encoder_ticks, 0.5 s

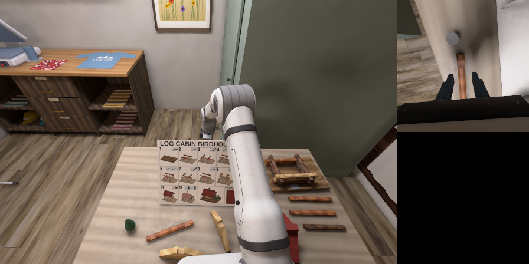R joints -5 54 82 0 45 107, 689 51 71, 0 -1 -100, -98 21 0, 36. Torso joints 615. Base. Head -4 42. Camera 7 145 793, 75 -5 -66, -6 -100 0
1995,2658,2978,2044,2557,3268,36,615,0,0,2048,2007,2521

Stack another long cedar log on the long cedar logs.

1924,2733,2872,2048,2589,3357,36,615,0,0,2048,2007,2521
